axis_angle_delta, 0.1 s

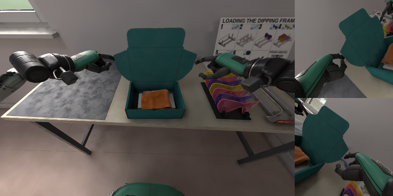R 555 -209 140, 44 23 -87, 76 41 50, 6, tips 42 53 113, 24 109 122, 5 40 64, -10 38 58, -22 37 54. L 561 206 140, 44 -23 -87, -76 41 -50, 0, tips 33 -78 95, 31 -111 121, 5 -40 64, -10 -38 58, -22 -38 55. Base. Head 3 34. Camera 192 5 391, 67 5 -74, 6 -100 -1

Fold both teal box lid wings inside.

right position: 0.1 -0.6 0.5; rotation: -0.95 0.11 0.28 0.1; thumb: 0.0 0.0 0.0; index: 0.1 -0.1 0.0; middle: 0.0 0.0 0.0; ring: 0.0 0.0 0.0; little: 0.0 0.0 0.1
left position: 0.0 0.7 0.4; rotation: 0.87 0.43 -0.24 0.1; thumb: 0.0 0.0 0.0; index: -0.1 0.1 0.0; middle: 0.0 0.0 0.0; ring: 0.0 0.0 0.0; little: 0.0 0.0 0.0
base: 0.0 0.0 0.0
head: 0.1 0.0
